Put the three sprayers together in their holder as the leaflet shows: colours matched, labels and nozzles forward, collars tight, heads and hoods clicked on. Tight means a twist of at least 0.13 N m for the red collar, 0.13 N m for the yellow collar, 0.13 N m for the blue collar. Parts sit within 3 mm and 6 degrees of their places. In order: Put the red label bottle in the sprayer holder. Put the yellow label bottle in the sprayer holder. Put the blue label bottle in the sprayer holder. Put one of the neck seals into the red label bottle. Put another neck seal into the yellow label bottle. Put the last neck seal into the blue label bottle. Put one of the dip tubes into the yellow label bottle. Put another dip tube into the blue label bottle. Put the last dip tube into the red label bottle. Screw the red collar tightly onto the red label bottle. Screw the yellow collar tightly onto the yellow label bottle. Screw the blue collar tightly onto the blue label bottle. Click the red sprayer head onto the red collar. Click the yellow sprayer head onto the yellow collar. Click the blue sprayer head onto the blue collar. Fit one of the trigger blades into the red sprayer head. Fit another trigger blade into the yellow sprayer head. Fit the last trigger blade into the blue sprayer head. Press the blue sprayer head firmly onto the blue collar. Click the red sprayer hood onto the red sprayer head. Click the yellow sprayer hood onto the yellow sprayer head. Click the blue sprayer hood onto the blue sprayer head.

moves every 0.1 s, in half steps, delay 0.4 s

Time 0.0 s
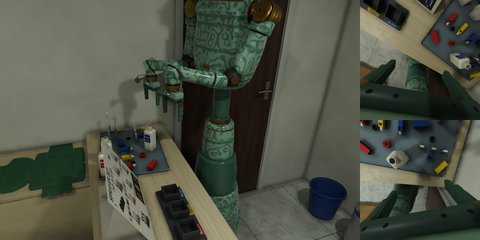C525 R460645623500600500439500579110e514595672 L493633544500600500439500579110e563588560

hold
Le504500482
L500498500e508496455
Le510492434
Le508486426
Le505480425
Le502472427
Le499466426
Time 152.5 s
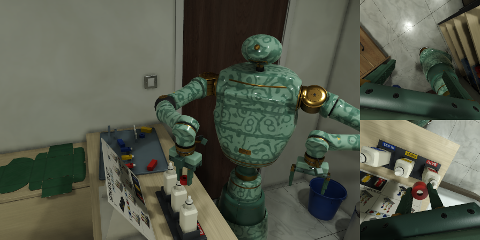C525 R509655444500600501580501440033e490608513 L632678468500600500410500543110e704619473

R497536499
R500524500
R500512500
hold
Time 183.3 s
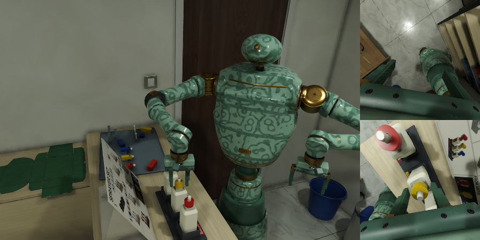C525 R502672464501600500404501471050e474610530 L632678468500600500410500543110e704619474

R499498503500388500500
R498498501500386500500
R500500500500386500500
R500500500498388501500
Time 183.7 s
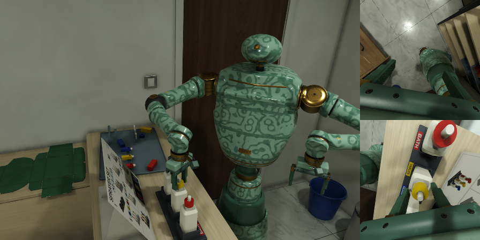C525 R502672464500600500456500410050e474614531 L632678468500600500410500543110e704619474

R498500501498388501500
R498500501500394500500
R500498500500434500500
R501500502500476500500
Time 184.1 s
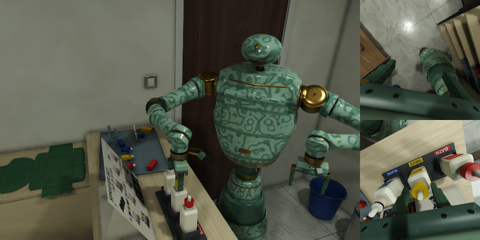C525 R502671464500600500536500407050e475618531 L632678468500600500410500543110e704619474

hold
R498500501500502500460
R500498500500502500460
R500498500500500500460
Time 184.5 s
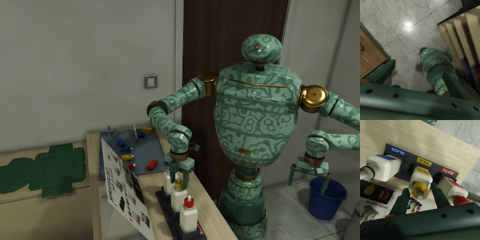C525 R502671464500600500583500444050e476621531 L632678468500600500410500543110e704619474

R501498502498500501490
R501498502498508501490
R500500500500544500490
R500500500500584500500
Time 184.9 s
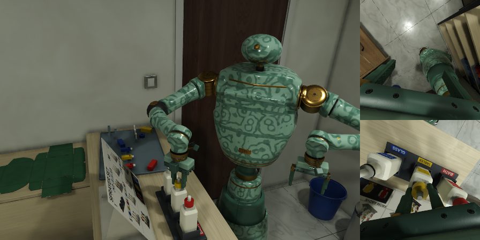C525 R502671464500600500583500444034e475621531 L632678468500600500410500543110e704619474

R502500499500602500500
R503500501500606500500
R503500501500608500500
R502500499500610500500
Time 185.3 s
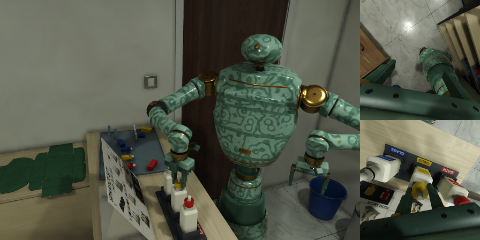C525 R502672464500600500570500428034e475619531 L632678468500600500410500543110e704619474

R502500499500608500500
R500500500500606500500
R500500500500606500500
R500500500500608500500
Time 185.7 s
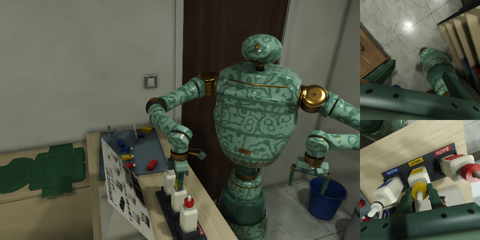C525 R502672464500600500498500400034e474615531 L632678468500600500410500543110e704619474

R500500500500608500500
R500500500500608500500
R500500500500608500500
R500500500500608500500
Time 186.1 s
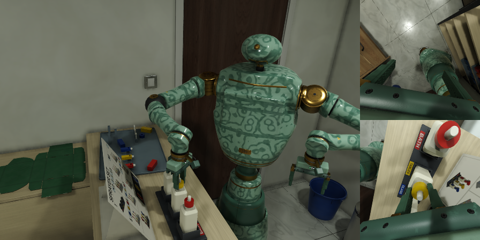C525 R502672464500600501428500430034e474611530 L632678468500600500410500543110e704619474

R500500500500608500500
R500500500500608500500
R500500500500606500500
R500500500500608500500
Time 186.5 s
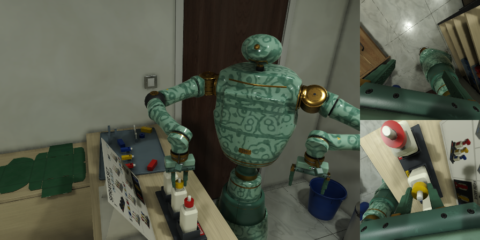C525 R502672464500600500400500502034e474607530 L632678468500600500410500543110e704619474

R500500500500608500500
R498500501500600500500
R499500503500564500500
hold
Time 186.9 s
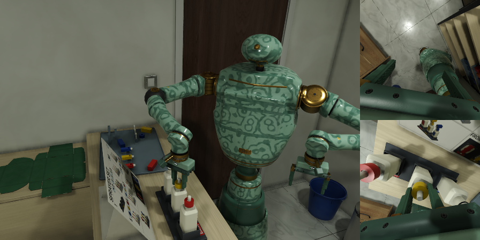C525 R502672464500600500431500572034e474603529 L632678468500600500410500543110e704619474

hold
hold
R500500500500516500500
R500500500500530500500
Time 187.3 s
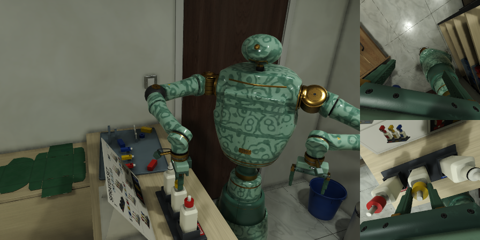C525 R502672464500600500482500598034e474600529 L632678468500600500410500543110e704619474

R500500500500524500500
hold
hold
R500498500500496500500
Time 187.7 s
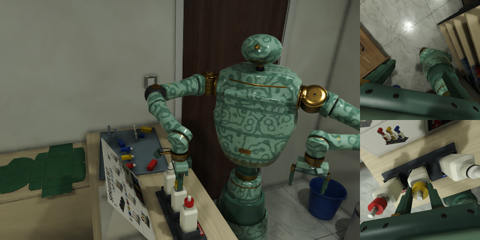C525 R502672464500600500488500599034e474599529 L632678468500600500410500543110e704619474

R500498500500488500518
R500498500500488500500
hold
hold
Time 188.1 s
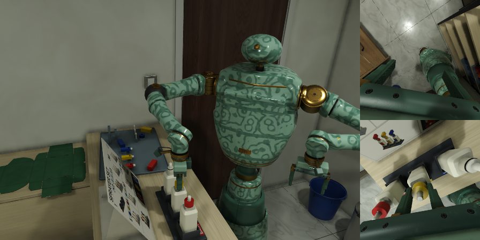C525 R502672464500600500494500600034e474599528 L632678468500600500410500543110e704619474

hold
hold
R500480500
R502462499
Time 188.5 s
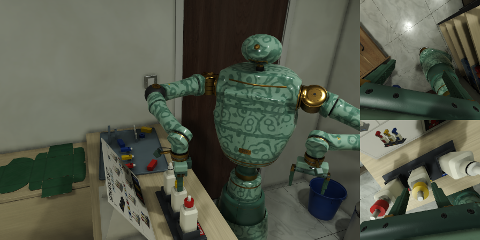C525 R502672464500600500488500599052e474599528 L632678468500600500410500543110e704619474

R502446499
R501440502
R499450503
R501470502
R500486500
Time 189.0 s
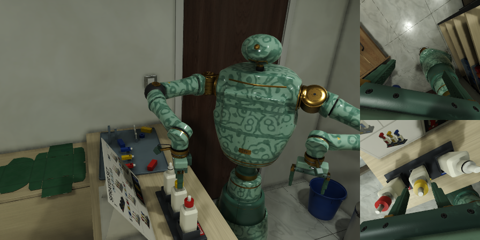C525 R502665464500600500489500599052e474596529 L632678468500600500410500543110e704619474

hold
hold
hold
B501501495
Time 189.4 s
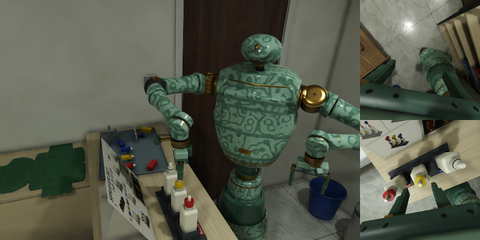C525 R502658464500600500488500599052e474592530 L632678468500600500410500543110e704619474

B505504481
B509508463
B512510452
B512511450
B510509458
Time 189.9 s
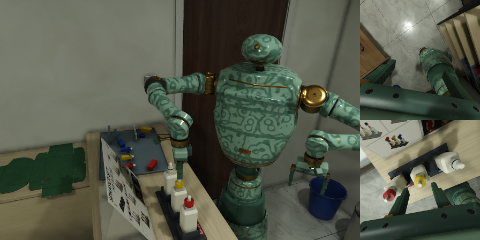C525 R500658465500600500491500600052e474592531 L630678467500600500411500545110e702619470

B506505475
hold
hold
hold
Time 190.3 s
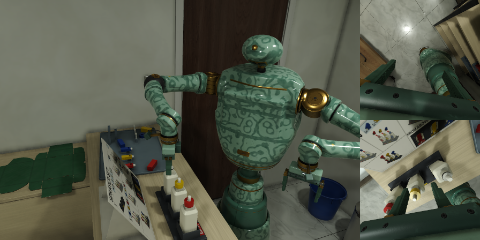C525 R490658473500600500504500600052e473592542 L619678457500600500417500556110e691619451

hold
hold
hold
R501498502
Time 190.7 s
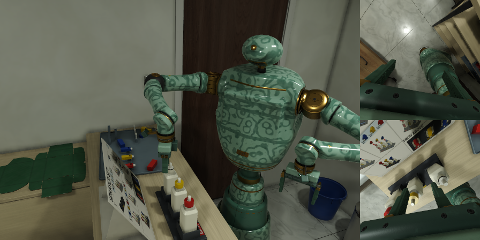C525 R488658474500600500506500600052e472592543 L617678456500600500418500558110e689619449

R499492507
R494486519
R487488543
R479494570
R472500592
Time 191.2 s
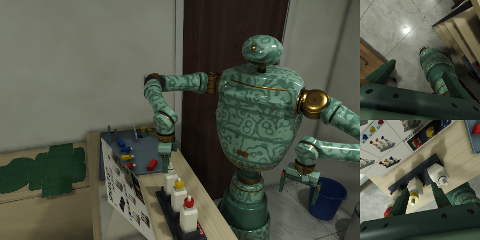C525 R489658474500600500506500600052e472591544 L617678456500600500418500558110e689619449

R468502606
R469506612
R471508615
R469514616
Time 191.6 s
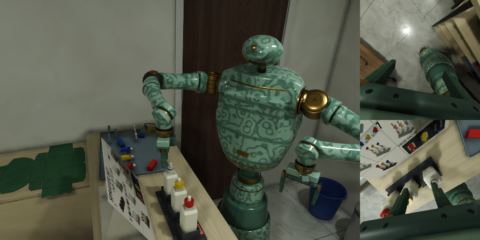C525 R485656485500600500506500600052e467590557 L617678456500600500418500558110e689619449

R465518614
R464524615
R465526614
R469526612502494499500
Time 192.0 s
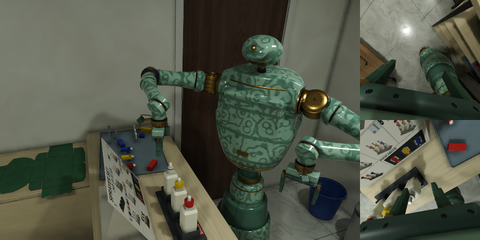C525 R478657508500600499506501600052e464593582 L617678456500600500418500558110e689619449

R471526611502484499500
R471528611503464501500
R469528612503444501500
R471526611501424502500
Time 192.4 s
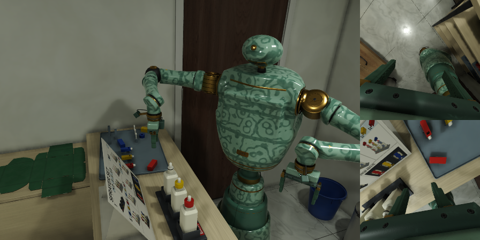C525 R471662531500600499505501600052e469599606 L617678456500600500418500558110e689619449

R473524610500410500500e570524580
R472524605502406499500e568526568
R469526603503406501500e567532557
R468526606501404502500e568532550
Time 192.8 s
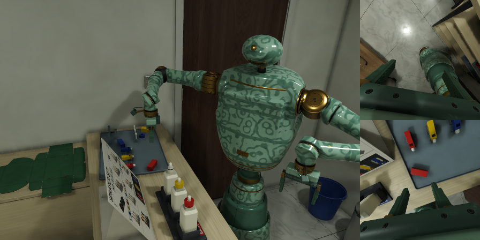C525 R464668554500600500474500597052e482604627 L617678456500600500418500558110e689619449

R467526608501402502500e566534542
R467526608501404502500e560538531
R467526604503404501500e550538521
R468526606503404501500e544538515
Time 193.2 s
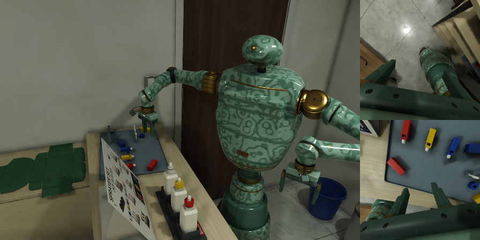C525 R458673576500600499419501559052e496610640 L617678456500600500418500558110e689619449

R465526605501404502500e539540509
R465526605501406502500e530542502
R466528602501406502500e520540496
R470540593501412502500e513542491
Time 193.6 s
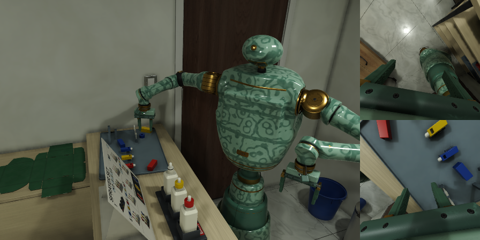C525 R451679598500600500400500492052e508618645 L617678456500600500418500558110e689619449

R475552581501422502500e508546485
R484560556501448502500e504544482
R490560528502474504500e500534484
R497546511504490503500e501524488
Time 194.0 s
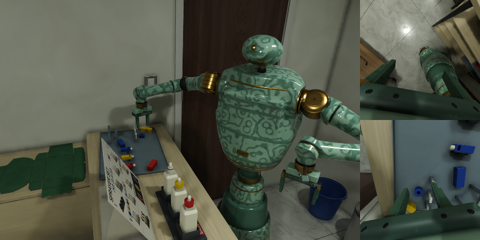C525 R444685620500600499428500431052e512627645 L617678456500600500418500558110e689619449

R499530503
R497512499
hold
hold
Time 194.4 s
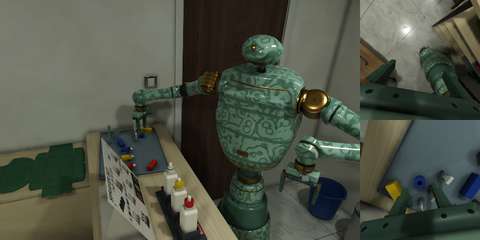C525 R442698630501600499454500411052e513634641 L617678456500600500418500558110e689619449

hold
R501510497
R501522497
R501528497498500501500
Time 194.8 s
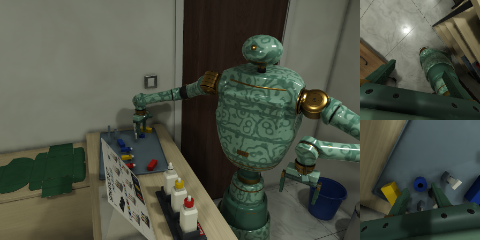C525 R442701630500600500454500411052e512635641 L617678456500600500418500558110e689619449

R500528500
R500522500
R501512502
R501506502
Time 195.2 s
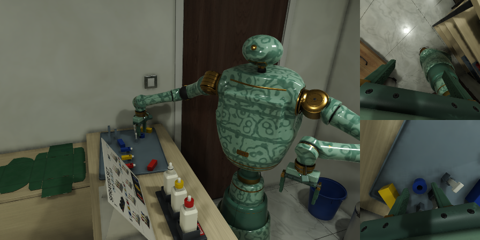C525 R442704629500600500454500411052e512637640 L617678456500600500418500558110e689619449

hold
hold
R500498500500500500460
R500498500500500500460
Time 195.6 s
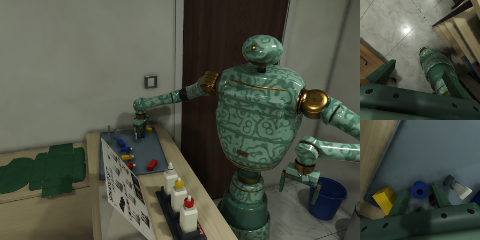C525 R442708630500600500454500411052e512638639 L617678456500600500418500558110e689619449

R500498500500500500460
hold
hold
hold
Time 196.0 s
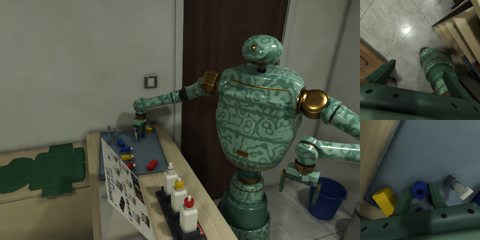C525 R442708630500600500454500411034e512638639 L617678456500600500418500558110e689619449

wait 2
R502488499
R502476499e503494505
R502466499e504492507
R502464499
R502472499
R500482500
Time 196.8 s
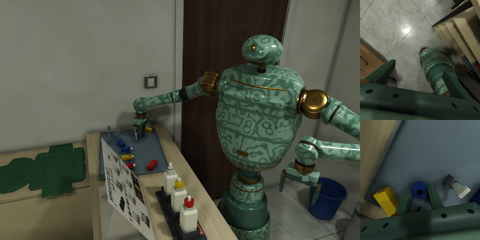C525 R442705629499600500454500411034e513637640 L617678456500600500418500558110e689619449

R500490500
hold
hold
hold
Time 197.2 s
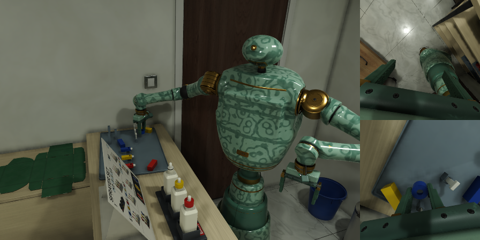C525 R442699629499600500454500411034e513635642 L617678456500600500418500558110e689619449

R499480498
R498458496
R504438486e500472513
R512430471e503470514
R522446443e499472512
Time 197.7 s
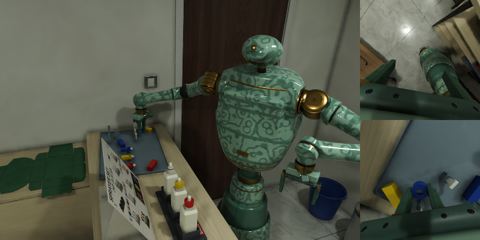C525 R442699629500600500454500411034e513634642 L617678456500600500418500558110e689619449

R531468418e494480506
R535476400e488480502
R537474394e477474499
R538474393e470474495
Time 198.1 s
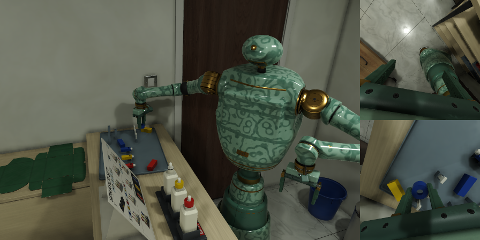C525 R443686625499600500454499411034e514628645 L617678456500600500418500558110e689619449

R540476392e463476490
R542476392e452472482
R544476391e444470476
R542476392499498498500e438472469
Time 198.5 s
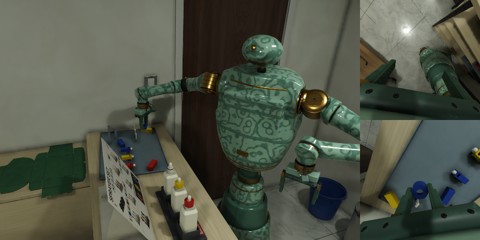C525 R451680604499600501454500411034e510623645 L617678456500600500418500558110e689619449

R541476390499494498500
R539474391499484498500
R538474389499474498500
R538474389497464499500
